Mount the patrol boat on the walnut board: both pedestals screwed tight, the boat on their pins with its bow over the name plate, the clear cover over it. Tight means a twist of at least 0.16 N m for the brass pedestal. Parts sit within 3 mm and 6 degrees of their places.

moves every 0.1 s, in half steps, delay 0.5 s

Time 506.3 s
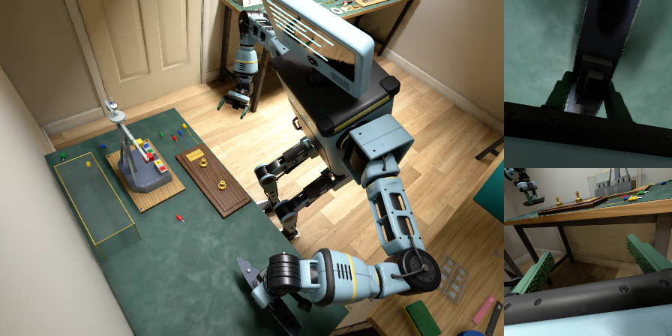C553 R513726493468500405405499532108e526652567 L546705292500600500425500434045e623650296

L477484559
L475484558
L475486558
L475488558
L475490558
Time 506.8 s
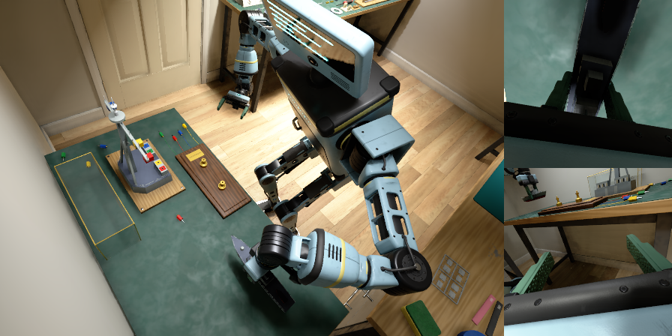C553 R513726493468500405405499532108e526652567 L540699307500600500425500434045e616649295

L475494558e454498508
L474498560
L476500561500502500500
L476500561
L477500559
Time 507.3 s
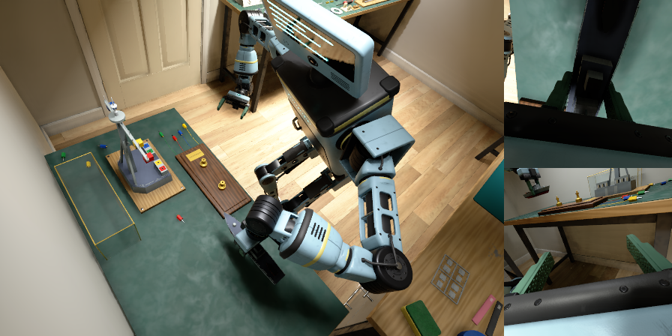C553 R513726493468500405405499532108e526652567 L533696323501600500425500434045e605650296

L477500559
L476500561502502502500
L476500563
L476500563e446498527
L476500561
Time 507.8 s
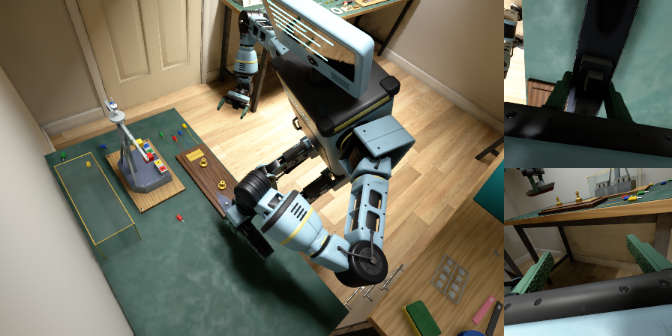C553 R513726493468500405405499532108e526652567 L526695338501600500425500434045e592651299

L478500561
L476500561
L476498561500502500500
L476498561
L476500561
